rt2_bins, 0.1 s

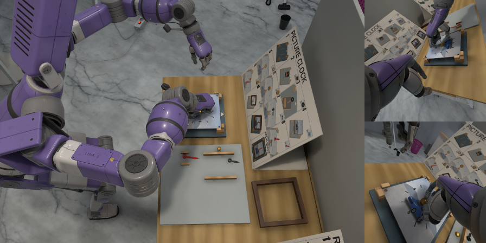R 584 -43 35, 0 0 -100, 94 35 0, 6, tips 14 32 106, 21 62 108, 7 43 65, -10 41 58. L 616 151 77, 0 -1 -100, -49 87 -1, 16, tips 15 -25 125, 15 -68 125, 6 -43 74, -10 -41 66. Base. Camera 441 -651 1043, 6 50 -86, 98 -18 -4

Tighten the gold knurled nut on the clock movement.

0 128 128 128 129 129 92 255 128 128 128 128 128 128 128 128 128 128 129 127 128 128 128 128 128 128 214 128 128 128 128 128 128 128 128 128 128 128 128 128 128 128
